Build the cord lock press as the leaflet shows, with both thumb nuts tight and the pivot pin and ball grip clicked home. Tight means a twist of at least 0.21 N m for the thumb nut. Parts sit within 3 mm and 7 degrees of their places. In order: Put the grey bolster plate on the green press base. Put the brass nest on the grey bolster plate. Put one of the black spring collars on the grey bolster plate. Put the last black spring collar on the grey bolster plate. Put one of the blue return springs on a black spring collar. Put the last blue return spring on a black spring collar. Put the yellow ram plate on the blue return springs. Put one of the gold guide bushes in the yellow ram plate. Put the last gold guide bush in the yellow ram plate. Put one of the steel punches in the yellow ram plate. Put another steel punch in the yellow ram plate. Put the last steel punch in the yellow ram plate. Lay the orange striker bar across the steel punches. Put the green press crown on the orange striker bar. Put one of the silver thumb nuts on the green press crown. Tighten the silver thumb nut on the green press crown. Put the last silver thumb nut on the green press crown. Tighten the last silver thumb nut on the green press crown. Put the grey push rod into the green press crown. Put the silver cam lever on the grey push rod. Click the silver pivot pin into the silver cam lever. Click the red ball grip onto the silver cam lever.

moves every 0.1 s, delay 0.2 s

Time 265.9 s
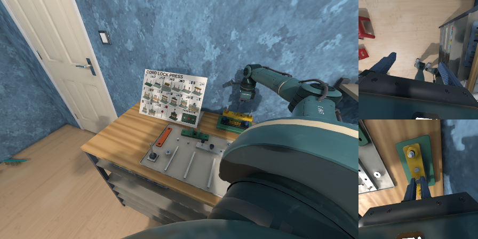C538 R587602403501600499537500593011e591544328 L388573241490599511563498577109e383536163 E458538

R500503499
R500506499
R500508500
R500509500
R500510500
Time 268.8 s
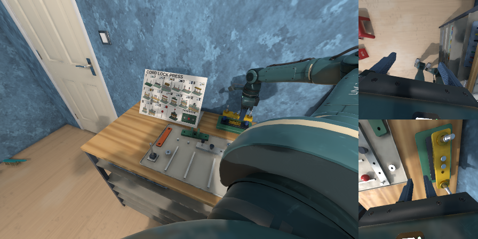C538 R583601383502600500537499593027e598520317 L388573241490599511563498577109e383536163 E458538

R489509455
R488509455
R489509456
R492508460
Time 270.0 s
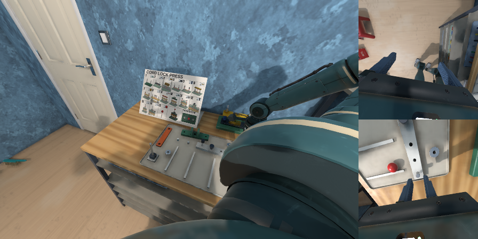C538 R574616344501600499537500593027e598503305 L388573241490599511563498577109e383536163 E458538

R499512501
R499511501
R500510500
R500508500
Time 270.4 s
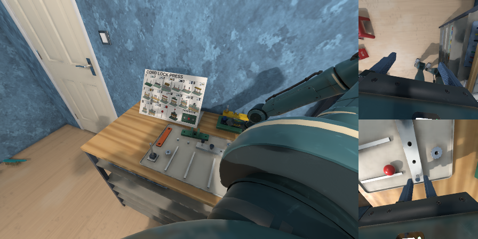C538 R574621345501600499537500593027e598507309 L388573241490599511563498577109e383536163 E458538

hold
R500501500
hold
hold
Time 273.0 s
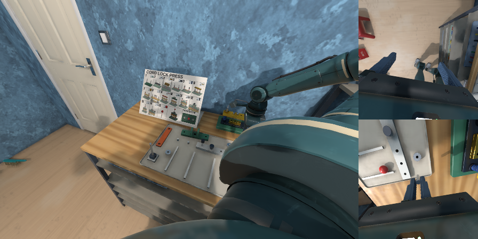C538 R579605362501600499537500593011e600506306 L388573241490599511563498577109e383536163 E458538

R512486542
R512487540
R512487540
R511488540
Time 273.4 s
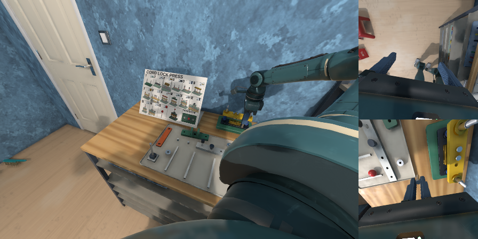C538 R584599379501600499537501593011e599515313 L388573241490599511563498577109e383536163 E458538

R511493537
R510498532
R510501526
R509501521
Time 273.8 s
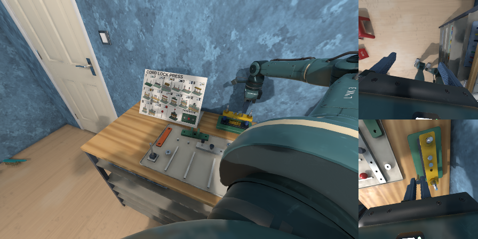C538 R588596395501600499537501593011e596528322 L388573241490599511563498577109e383536163 E458538

R507503514
R504505508
R502507504
R501508502
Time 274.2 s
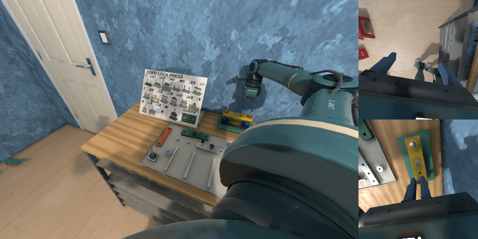C538 R591597401501600499537501593011e594537325 L388573241490599511563498577109e383536163 E458538

R500508501
R500507500
hold
R500501500
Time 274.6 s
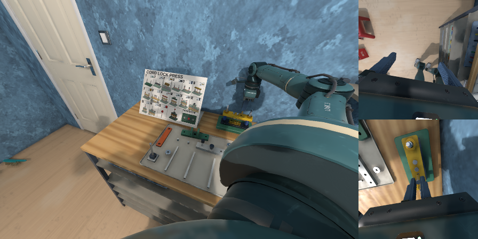C538 R591600401501600499537500593011e593540326 L388573241490599511563498577109e383536163 E458538

hold
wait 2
R500500501
hold
R501501501
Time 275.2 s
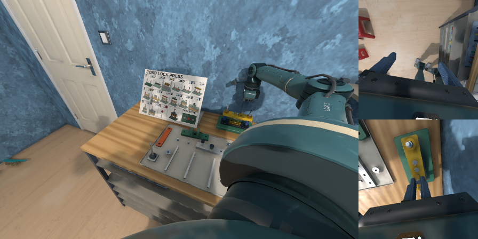C538 R591600401501600499537500593011e593540326 L388573241490599511563498577109e383536163 E458538

R501502500
R500502500
R500502500
R500502500
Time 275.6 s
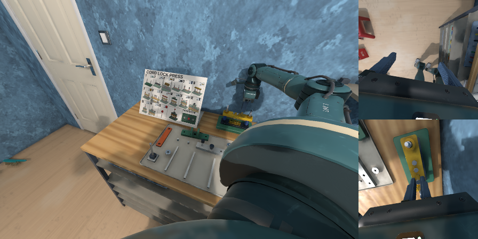C538 R592601402501600499537500593011e593541327 L388573241490599511563498577109e383536163 E458538

R501502500
hold
hold
hold
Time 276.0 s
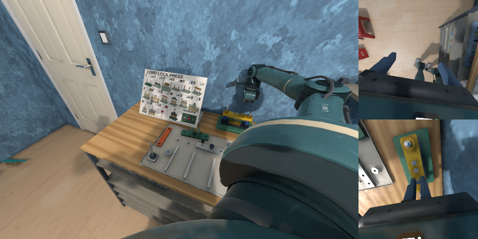C538 R592602402501600499537500593011e593541327 L388573241490599511563498577109e383536163 E458538

R500503500
R500506500
R500508500
R500509500
R500509499
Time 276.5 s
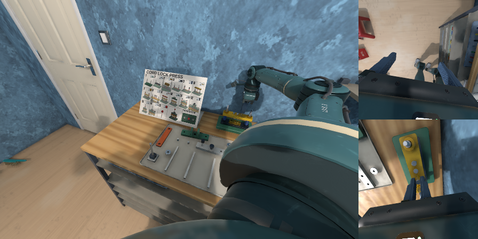C538 R592604402501600500537500593011e593542327 L388573241490599511563498577109e383536163 E458538

R500509499
R500507500
R500505500
hold
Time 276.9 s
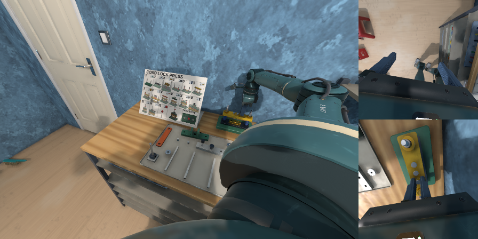C538 R592607402501600500537500593011e592543327 L388573241490599511563498577109e383536163 E458538

R500501500
hold
hold
R500500500500500500518
hold
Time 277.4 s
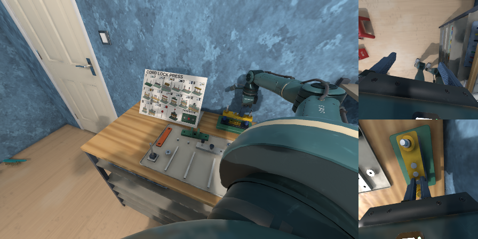C538 R592608402501600499537500593011e592543327 L388573241490599511563498577109e383536163 E458538

hold
hold
hold
hold
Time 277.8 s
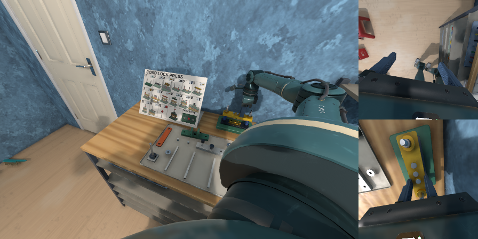C538 R592608402501600499537500593029e592543327 L388573241490599511563498577109e383536163 E458538

R500494500
R500489500
R500482500
R498479499500501500510
R491481494500503500500
R481487487500506500500
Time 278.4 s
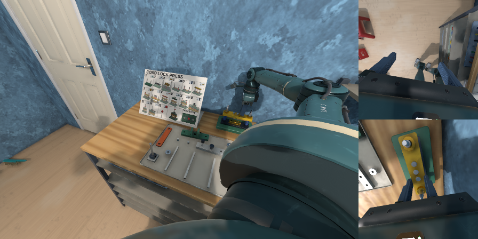C538 R592603402501600500537500593030e593541327 L388573241490599511563498577109e383536163 E458538

R471495480500508500500
R464499475500510501500
R460502471499512501500e502471491
R459501472499512501500
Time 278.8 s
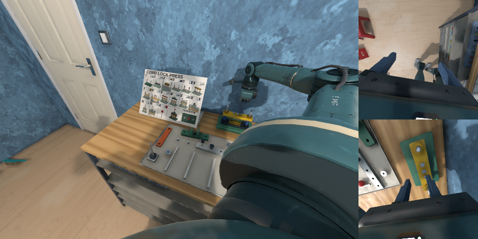C538 R584598397501600500544499590039e595532324 L388573241490599511563498577109e383536163 E458538

R459502477499513500500
R459502484500515500500
R458505490500517501500
R457506495500518501500
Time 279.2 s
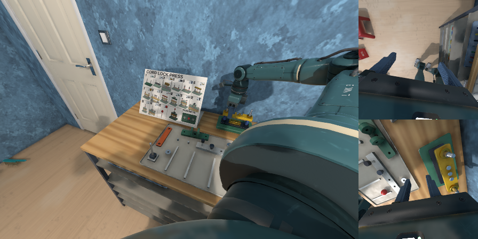C538 R565599384501600499561500579039e595523322 L388573241490599511563498577109e383536163 E458538

R457506498499519500500
R457506499500520500500
R458507499500520500500
R458506499500520500500
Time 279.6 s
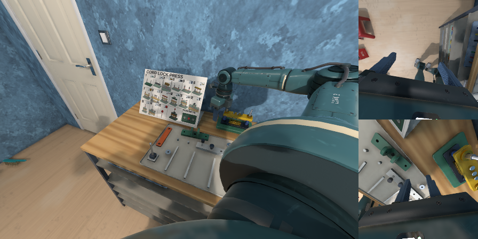C538 R549601381501600499577500563039e594535326 L388573241490599511563498577109e383536163 E458538

R457505499500520500500
R456505499500520500500
R456505499500519500500
R456504499500519500500e467515513
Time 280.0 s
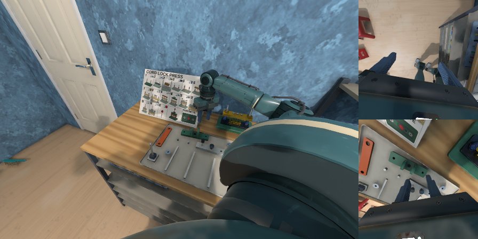C538 R531603380500600498592500538039e583561331 L388573241490599511563498577109e383536163 E458538

R457504499501519500500
R458505499501520500500e470505511
R458506498500519501500
R457505498500519501500
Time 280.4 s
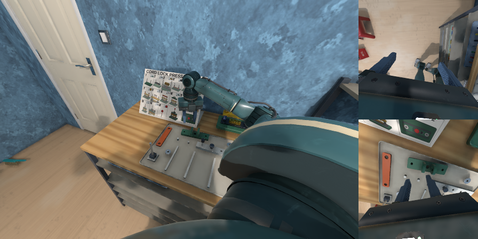C538 R510605379500600499600500507039e564569338 L388573241490599511563498577109e383535163 E458538

R458505498500518500500
R461505498500517500500
R468505499500515500500
R475506499500512500500
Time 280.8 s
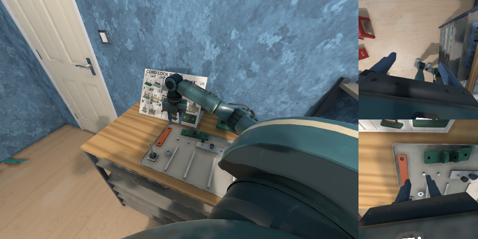C538 R491607378500600499598500480039e549572341 L388573241490599511563498577109e383535163 E458538

R483510500501508501500
R490515500501504501500
R496520500
R499522501
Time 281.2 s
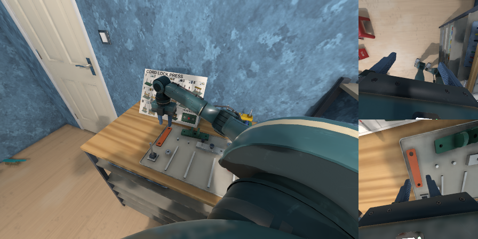C538 R482609378500600499594500465039e542574340 L388573241490599511563498577109e383535163 E458538

R501522501500500500500
R500519500
R500516499
R499513499
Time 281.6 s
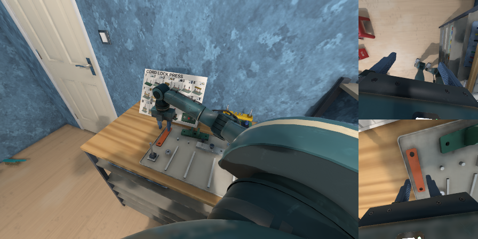C538 R481618378499600499593500464039e541577339 L388573241490599511563498577109e383535163 E458538

R500512500
R500512500
R501511500
R500508500
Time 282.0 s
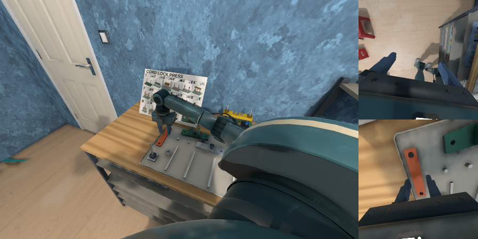C538 R481625378499600499593500464039e541579337 L388573241490599511563498577109e383535163 E458538

R500504501
hold
R500500500
hold
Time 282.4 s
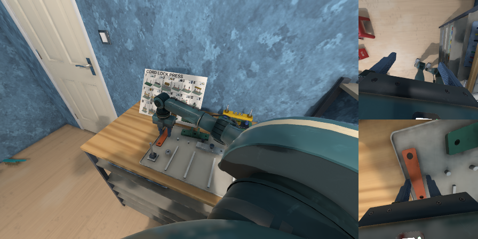C538 R481628378499600499593500464039e541580337 L388573241490599511563498577109e383535163 E458538

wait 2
R500501500
R500503500
R500504499
R499503499e501498501
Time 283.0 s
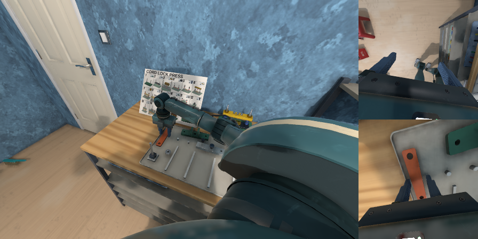C538 R481628378499600499593501464039e541580337 L388573241490599511563498577109e383535163 E458538

R499502499
R500502500
hold
hold
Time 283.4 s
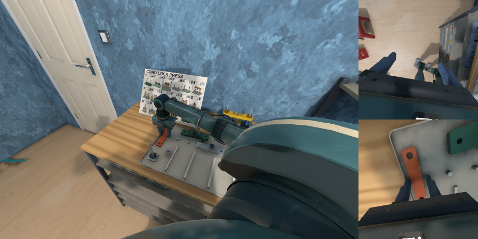C538 R480629377499600499593500464039e541580337 L388573241490599511563498577109e383535163 E458538

hold
R500501499500500500503
R501501499500500500496
R502502499
R502502500
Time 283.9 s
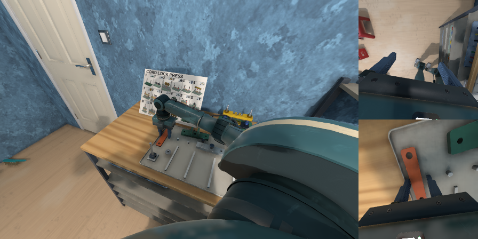C538 R480630377499600499593500464042e542580337 L388573241490599511563498577109e383535163 E458538

R501502500
R501502500
hold
R500501499500500500464
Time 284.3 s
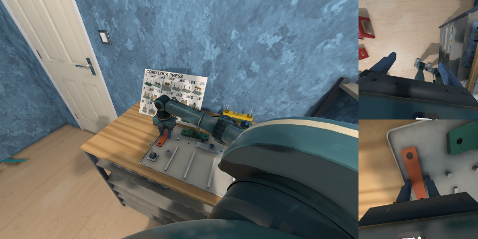C538 R481631377499600499593501464036e542580337 L388573241490599511563498577109e383535163 E458538

hold
hold
hold
hold
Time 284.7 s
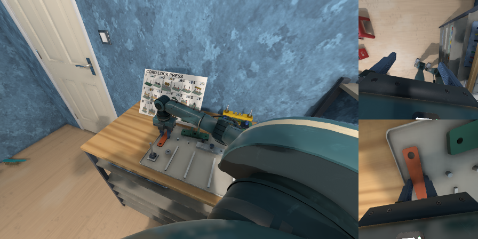C538 R481631377499600499593501464029e542581337 L388573241490599511563498577109e383535163 E458538

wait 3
R501496500
R501490500
R500482500
R500476500
R500469501
R501464501
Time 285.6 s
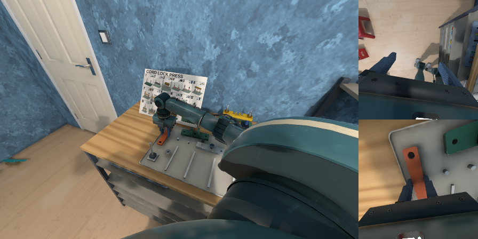C538 R481626377499600499593501464029e543580337 L388573241490599511563498577109e383535163 E458538

R503462501500499500500
R507464502500496500500
R518473503500490500500e518481507
R531483503500485499500
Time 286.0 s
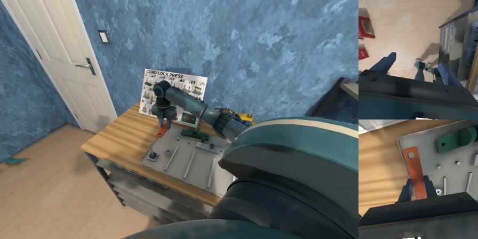C538 R482612377499600499594501465029e543575340 L388573241490599511563498577109e383535163 E458538

R538489503500482500500
R538491502499480500500
R539490503499480500500e535485497
R539490503500481499500
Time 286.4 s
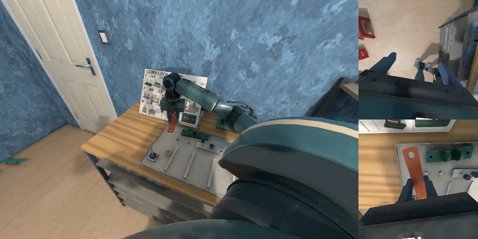C538 R497605379499600499600501491029e557568341 L388573241490599511563498577109e383536163 E458538

R540490502500481500500
R538490502500481500500
R537490503500481500500
R536489503500481500500
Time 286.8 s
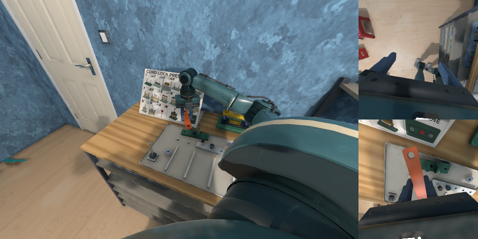C538 R515600380500600499598501519029e572561338 L388573241490599511563498577109e383535163 E458538

R538489503500481499500
R538490504500481499500
R539490503500480500500
R538490503500481500500
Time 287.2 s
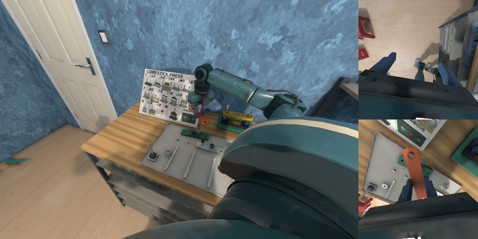C538 R529597382500600499590500543029e580555335 L388573241490599511563498577109e383535163 E458538

R538489503500481500500
R537490503500481500500
R538490503500480499500
R538489503500481499500
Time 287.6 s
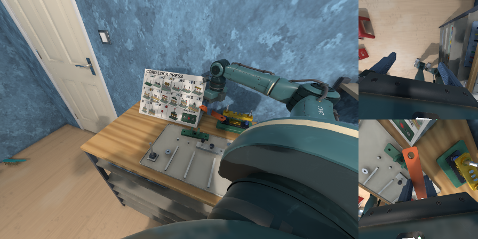C538 R547592384500600499572501569029e592541327 L388573241490599511563498577109e383535163 E458538

R538489504500481500500
R538490506500482500500
R538493512500486500500
R537497520500490500500
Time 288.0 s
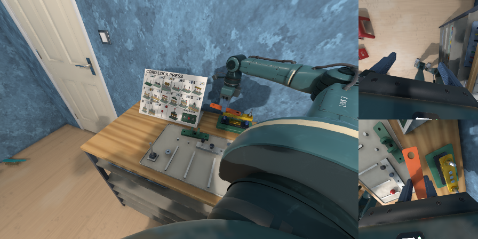C538 R564588387501600499550500586029e597530322 L388573241490599511563498577109e383535163 E458538

R534500524500493499500
R531502525500495499500
R527502522501497499500
R523503518501498500500
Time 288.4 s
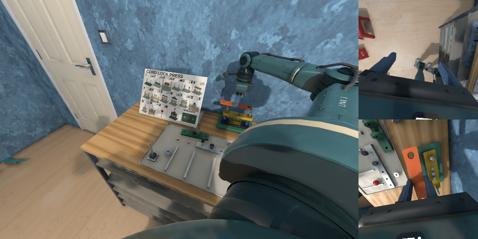C538 R578588397501600499540501592029e595535324 L388573241490599511563498577109e383535163 E458538

R518504513500498500500
R512505509
R506508505500499499500
R503510502
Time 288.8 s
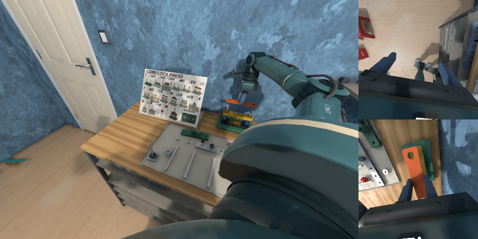C538 R586590403500600499537501593029e591543328 L388573241490599511563498577109e383535163 E458538

R501512501
R500512500
R499513500
R500512500
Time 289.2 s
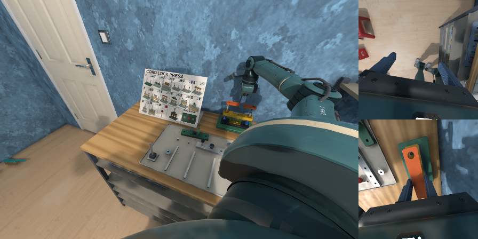C538 R587595403501600499537500593029e591544329 L388573241490599511563498577109e383535163 E458538

R500509501
R500506500
R500503500
hold
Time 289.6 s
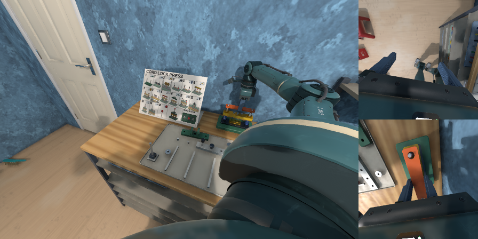C538 R587600404501600499537500593029e590545329 L388573241490599511563498577109e383535163 E458538

hold
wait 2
R499501499
R499502499
R499503499
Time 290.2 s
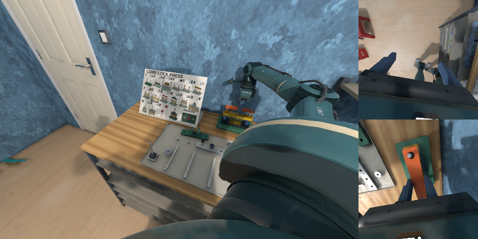C538 R587600404501600499537500593029e590545329 L388573241490599511563498577109e383535163 E458538

R500504499
R500503499
R500501500
R500500500
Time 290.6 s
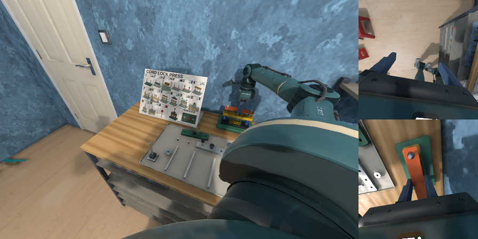C538 R587602403501600499537500593029e591545328 L388573241490599511563498577109e383535163 E458538

hold
hold
hold
R500502500
R500505500
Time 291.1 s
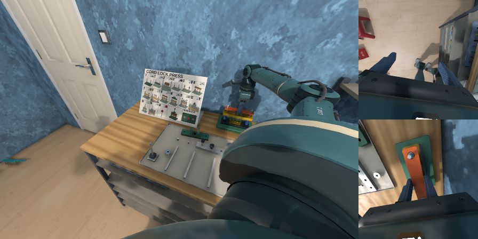C538 R587603403501600499537500593029e591545328 L388573241490599511563498577109e383535163 E458538

R500506500
R500505500
hold
hold
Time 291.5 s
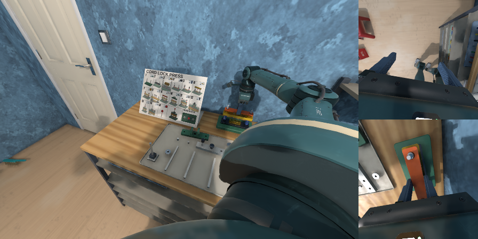C538 R587605403501600499537500593029e590546328 L388573241490599511563498577109e383535163 E458538

hold
R500500500500500500518
hold
hold
hold
